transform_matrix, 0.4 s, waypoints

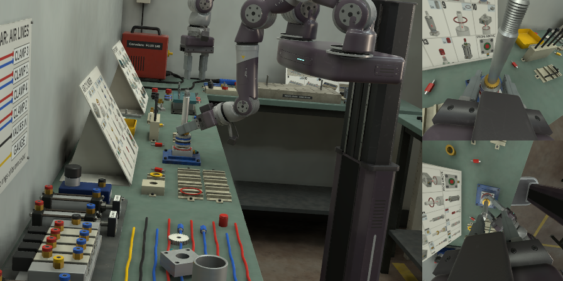R 409 -146 270, -1 -1 -100, -99 -16 1, 40. L 432 -121 103, 68 -56 -47, -64 -77 0, 48. Base. Camera 951 1855 543, -29 -93 -22, -96 27 9
right matrix: 0.164 -0.986 -0.007 0.409 -0.986 -0.164 -0.010 -0.146 0.009 0.008 -1.000 0.270; gripper: 0.040
left matrix: 0.362 -0.638 0.680 0.432 -0.305 -0.770 -0.560 -0.121 0.881 -0.004 -0.473 0.103; gripper: 0.048
base: 0.000 0.000 0.000

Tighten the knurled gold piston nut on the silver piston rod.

right matrix: -0.009 -1.000 -0.003 0.433 -1.000 0.009 -0.003 -0.120 0.003 0.003 -1.000 0.210
left matrix: 0.362 -0.638 0.680 0.433 -0.304 -0.770 -0.561 -0.120 0.881 -0.004 -0.473 0.103
